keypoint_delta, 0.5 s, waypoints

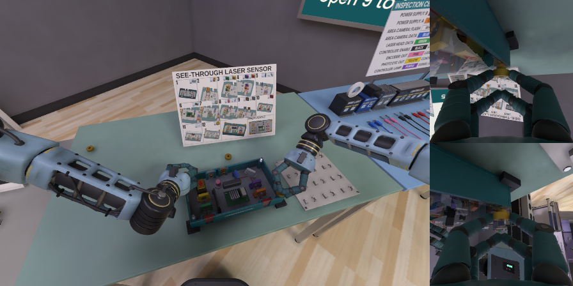R 201 468 239, -52 57 -64, 77 0 -63, 21, tips 18 -19 130, 19 18 130, -19 5 125, -19 -6 126. L -96 468 309, 13 58 81, -99 0 17, 20, tips 19 18 130, 19 -19 130, -19 -5 126, -19 5 126. Base. Head 0 47. Camera 550, 0 73 68, 100 0 0

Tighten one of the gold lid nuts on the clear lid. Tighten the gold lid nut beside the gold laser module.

R518500481478499537445499545t500519492i500468483m500485491r500515491 L475501508570499487537498479t500479491i500534482m500517490r500482489 B500500500 E500500
